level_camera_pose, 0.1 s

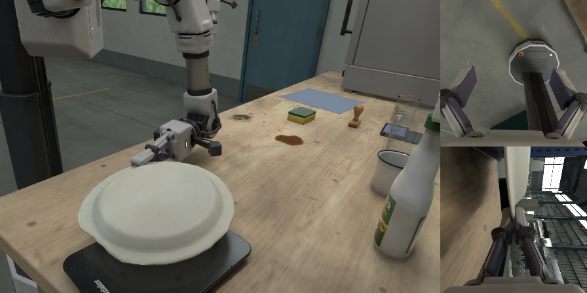R -126 281 512, -49 8 -87, -3 -100 -8, 2. L -31 117 1426, 0 100 0, 17 0 -98, 96. Camera 346, 3 42 91, 100 -8 0
R468570378451508413497400492002 L492529606500600500517500402096

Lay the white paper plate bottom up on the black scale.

R471571368452509413496400492000
